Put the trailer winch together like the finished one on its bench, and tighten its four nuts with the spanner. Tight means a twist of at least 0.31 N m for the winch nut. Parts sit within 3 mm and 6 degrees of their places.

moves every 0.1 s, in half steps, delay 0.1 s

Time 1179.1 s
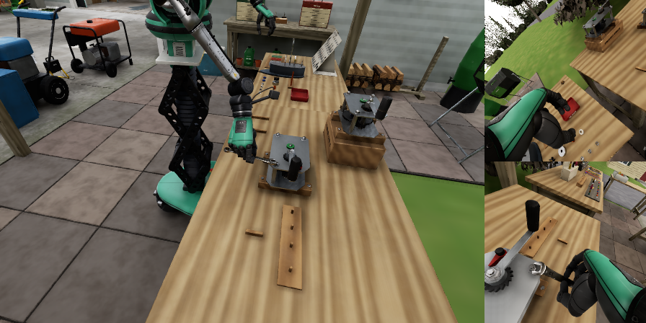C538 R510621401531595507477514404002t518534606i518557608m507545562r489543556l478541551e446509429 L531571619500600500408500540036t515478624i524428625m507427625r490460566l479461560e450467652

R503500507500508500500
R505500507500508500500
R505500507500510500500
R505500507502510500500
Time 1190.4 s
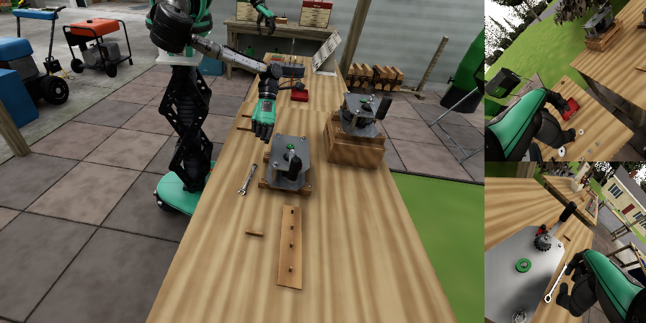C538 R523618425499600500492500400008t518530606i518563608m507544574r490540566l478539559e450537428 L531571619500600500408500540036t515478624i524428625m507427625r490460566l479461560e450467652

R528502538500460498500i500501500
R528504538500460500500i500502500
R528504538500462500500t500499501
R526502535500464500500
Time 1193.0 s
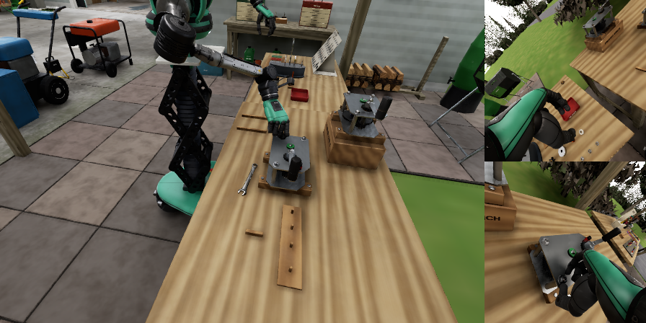C538 R534624439500600500544500410010t518529606i518565608m506543574r490541566l479539559e451543429 L531571619500600500408500540036t515478624i524428625m507427625r490460566l479461560e450467652

Rt500505500i501495500
hold
Ri500495500
Rt500497500i500495500
Rt500497500i500495500
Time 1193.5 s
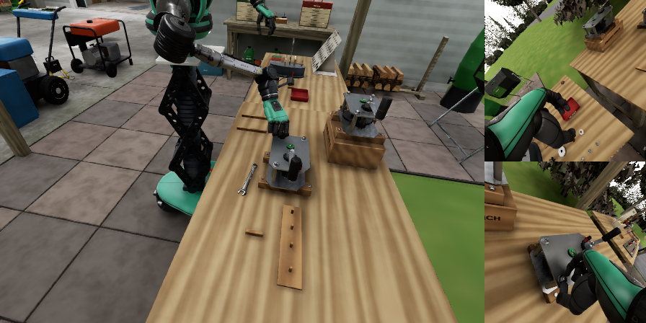C538 R534624440500600500544500410004t518533606i518560608m506543574r490541566l479539559e451543429 L531571619500600500408500540036t515478624i524428625m507427625r490460566l479461560e450467652

Rt500499499i500499499
Rt500503499i500498498m500500498r500500498l500500498
Rm500500497r500500497l500500497
Rm500500497r500500497
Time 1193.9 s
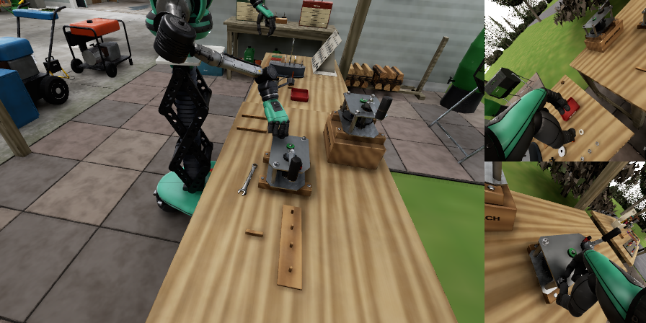C538 R534624439500600500544500410004t517532606i518558607m506543573r490541565l479539558e451543429 L531571619500600500408500540036t515478624i524428625m507427625r490460566l479461560e450467652

Ri500498499m500500497r500500497l500500498
Rm500500497l500501498
Rr500501498
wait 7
Rt500501499i500497499m500500499
Rt500501500i500498500
Rt500501500i500499500m500500501
Rt500499500i500501500m500500501
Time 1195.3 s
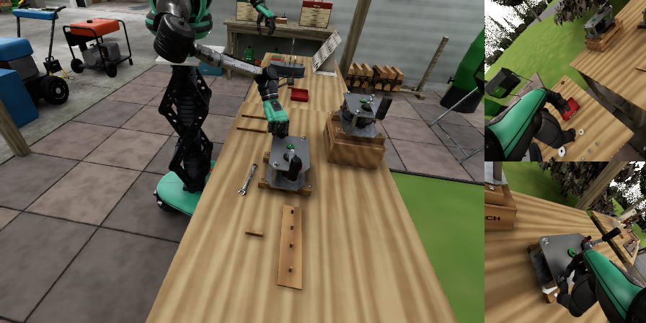C538 R534624440500600500544500410003t517533606i518559608m506543569r490541561l479540555e451543429 L531571619500600500408500540036t515478624i524428625m507427625r490460566l479461560e450467652

Rt500498500i500502499
Rt500496500i500503499
Rt500496501i500503500
Rt500497500i499505500m500500501r500500501l500500501
Rt500499500m500500503r500500502l500499502
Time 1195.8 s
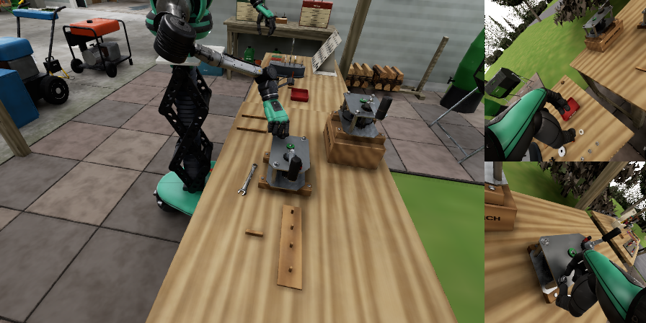C538 R534624439500600500544500410010t517528607i518563608m506543569r490541561l479540555e451543429 L531571619500600500408500540036t515478624i524428625m507427625r490460566l479461560e450467652

R500500502500506500500m500500504l500499503
R502500502500520500500t500501500r500500502
R502500502500532500500m500500502r500500502l500500502
R502500502500536500500r500500502
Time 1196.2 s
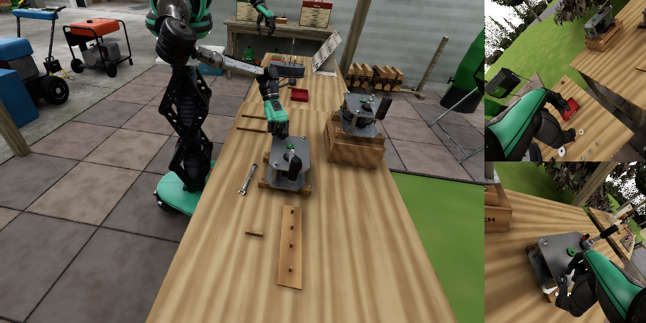C538 R534624440500600500535500406011t517529606i517565607m506543573r490541563l478539558e452545429 L531571619500600500408500540036t515478624i524428625m507427625r490460566l479461560e450467652

R500500502500536500500m500500501l501500501
R500500502500536500500r500499501
R500500502500536500500r500499501
R500498502500536500500
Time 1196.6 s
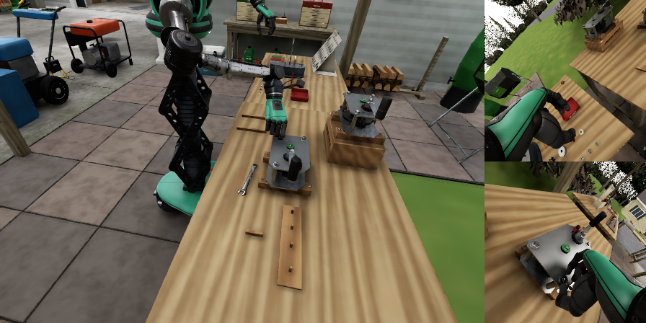C538 R534624440500600501510501401010t517529606i517565607m506543574r490541565l479539559e455552432 L531571619500600500408500540036t515478624i524428625m507427625r490460566l479461560e450467652

R498500500500530502500
R500500500500518502500
hold
hold
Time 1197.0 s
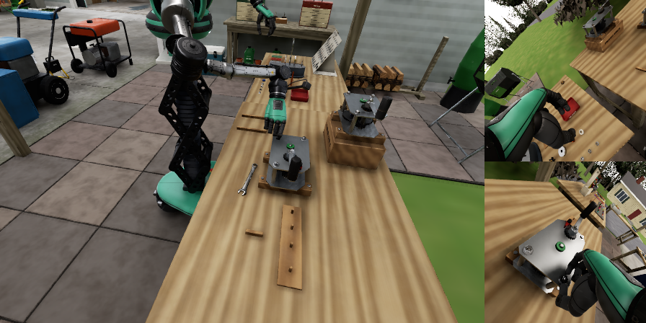C538 R534624440500600501492501400010t517529606i517565607m506543574r490540566l479539559e458557435 L531571619500600500408500540036t515478624i524428625m507427625r490460566l479461560e450467652

hold
Rt500505500i500495500
hold
hold
Rt500501500i500495500
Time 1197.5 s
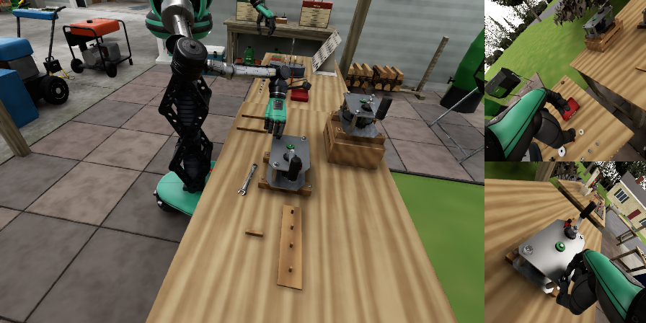C538 R534624440500600501493501400004t517533607i518561608m506543574r490540566l479539559e459558436 L531571619500600500408500540036t515478624i524428625m507427625r490460566l479461560e450467652

Rt500496500
Rt500496500i500495500
Rt500500499i500499499
Rt501505498i501497498m500500498r500500498l500500498
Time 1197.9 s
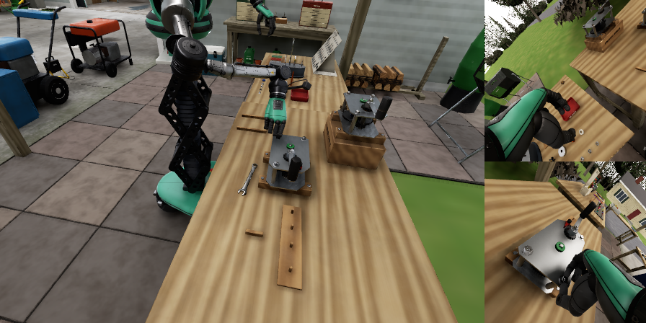C538 R534624440500600501493501400005t517530606i518558608m506543574r490540566l479539559e459557436 L531571619500600500408500540036t515478624i524428625m507427625r490460566l479461560e450467652

Rm500500497r500500497
Rt500504499m500500497r500500497l500500497
Ri500496498m500500497r500500497
Rm500500497r500500497l500500498
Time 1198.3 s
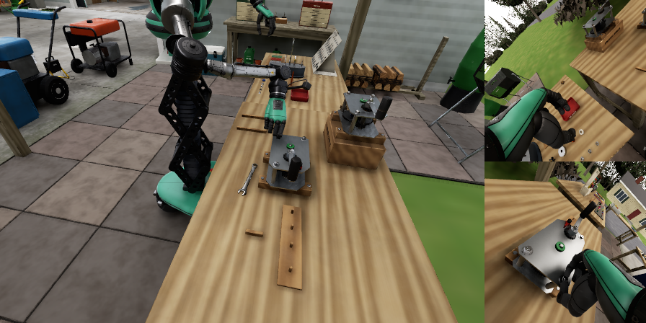C538 R534624440500600501493501400002t518534606i519558608m506543570r490540562l479539556e459558436 L531571619500600500408500540036t515478624i524428625m507427625r490460566l479461560e450467652

Rm500500497r500500497l500501498
Rm500500497r500501497l500501498
Rm500500497l500501498
hold
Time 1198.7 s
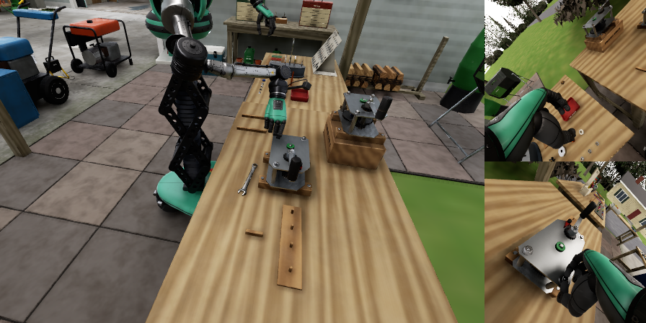C538 R534624440500600501493501400002t517534606i518558608m506543566r490541559l479540553e459557436 L531571619500600500408500540036t515478624i524428625m507427625r490460566l479461560e450467652

Rm500501498r500501499l500501499
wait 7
Rt500501499i500498499
Rt500501500i500499500
Rt500499500i500501500
Rt500498500i500502500
Rt500497500i500502499
Rt500497501i500503500
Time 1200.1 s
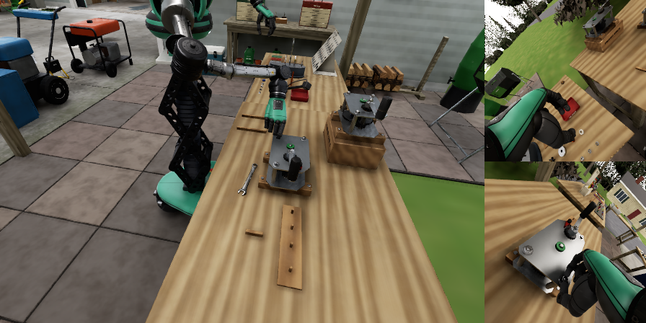C538 R534624440500600501493501400005t517532606i518560608m506544564r490542558l478541552e459558436 L531571619500600500408500540036t515478624i524428625m507427625r490460566l479461560e450467652

Rt500496500i499506500m500499503r500500502l500500502
Ri499505500m500500506r500499504
Rt500499500m500499507l501498503
Rm500500506r500500504l500499503
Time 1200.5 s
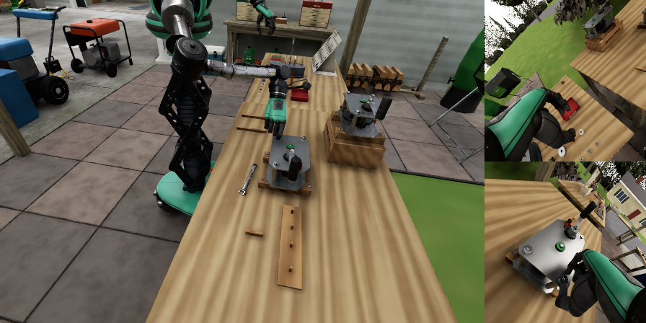C538 R534624440500600501493501400011t517528606i517565608m506544569r490541561l478541554e459558436 L531571619500600500408500540036t515478624i524428625m507427625r490460566l479461560e450467652

Rl500500503
Rm500500502r500500502l500500502
Rr500500502
Rr500499502l501499502
Rl500500501
R500498500t500499500l500499501
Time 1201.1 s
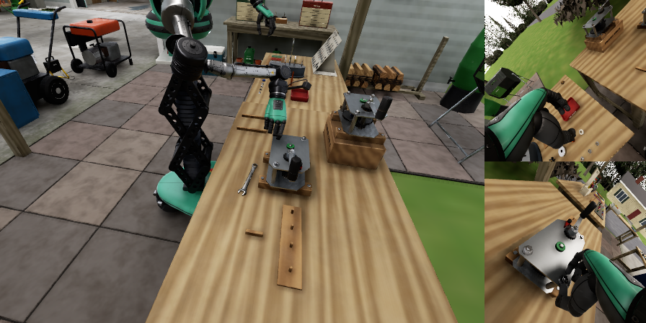C538 R534624440500600501493501400011t517528606i517566608m506543574r490541565l479540559e459558436 L531571619500600500408500540036t515478624i524428625m507427625r490460566l479461560e450467652

R498494500
R496488501t500499500i500501500
R493480503500498500500t500499500
R486478501500494500500t500497500i500503500
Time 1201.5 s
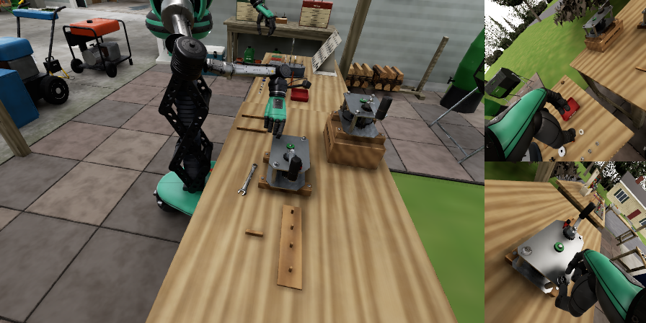C538 R534622441500600501493501400012t517527606i517567608m506543574r490540566l479539559e458556435 L531571619500600500408500540036t515478624i524428625m507427625r490460566l479461560e450467652

R476478498500488500500
R466484496500480500500t499496500i499504500
R458492494500472498500t499495500i499504500
R450500493500466500500i499504500
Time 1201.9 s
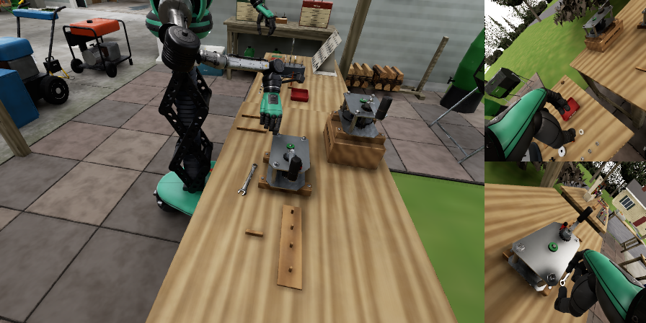C538 R529619440500600500503500400018t517524606i517570608m506543574r490540566l479539559e454550431 L531571619500600500408500540036t515478624i524428625m507427625r490460566l479461560e450467652

R447502492500464500500t499495500i499505500
R448506493502464500500
R452512493504464503500t499494502i499506501
R459520492505466505500
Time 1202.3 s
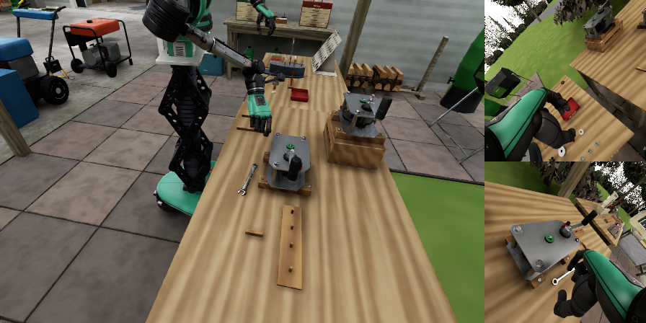C538 R518620438500600500529500404026t516518607i516576608m506543574r490540566l479539559e448529427 L531571619500600500408500540036t515478624i524428625m507427625r490460566l479461560e450467652

R465528490507466505500t499495503i499504503
R472536487511466506500t499496504i499503504
R476542487513466506500i500503504
R478544488513468506500t500497505i500503505
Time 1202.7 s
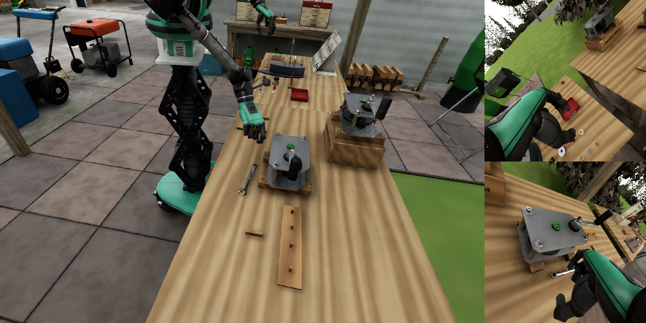C538 R511626436495600506551507414035t515512611i515582612m506543574r490540566l479539559e448516427 L531571619500600500408500540036t515478624i524428625m507427625r490460566l479461560e450467652

R479546490511470506500
R485546491509474506500
R491548492507482505500
R497542493504488503500
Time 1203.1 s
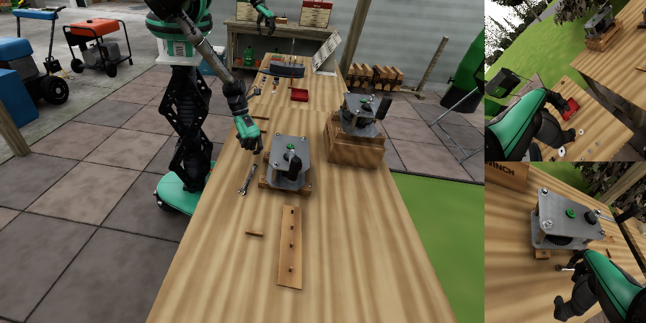C538 R507637435488599512567517428039t515510615i515584616m506543574r490540566l479539559e448518427 L531571619500600500408500540036t515478624i524428625m507427625r490460566l479461560e450467652

R503536496
R504528499
R504518499
R502508498
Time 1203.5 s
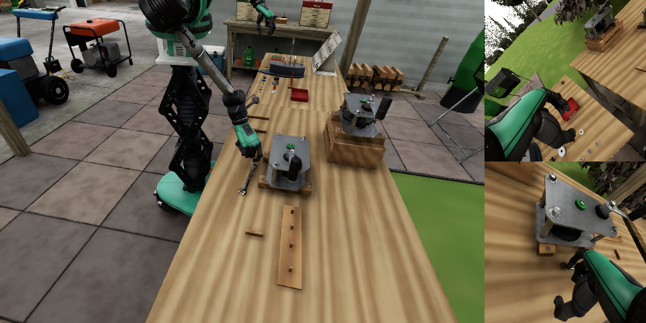C538 R507643434488598513569518430039t515510615i515584616m506543574r490540566l479539559e447523427 L531571619500600500408500540036t515478624i524428625m507427625r490460566l479461560e450467652

hold
hold
R500500500
R502504498
R504506499
